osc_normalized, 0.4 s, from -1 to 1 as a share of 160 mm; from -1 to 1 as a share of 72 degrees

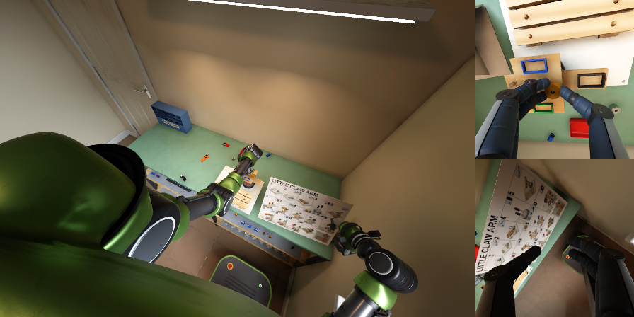R 400 -241 1151, 26 -1 -97, -75 -63 -19, 41, tips 0 -30 145, 12 28 147, -12 29 147. L 626 255 944, -3 -11 -99, 20 97 -11, 15, tips 0 15 145, 12 -16 146, -12 -18 146. Base. Camera 99 35 1824, 54 28 -79, 46 -89 0

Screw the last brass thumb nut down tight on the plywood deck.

[0.000, 0.000, 0.000, 0.000, 0.000, 0.000, 0.34, 0.000, 0.000, 0.000, 0.000, 0.000, 0.000, 0.000, 0.000, 0.000, 0.010, -0.007, -0.007, -0.002, -0.004, -0.554, 1.00, 0.000, 0.000, 0.000, 0.000, 0.000, 0.000, 0.000, 0.000, 0.000, 0.000, 0.000, 0.000]
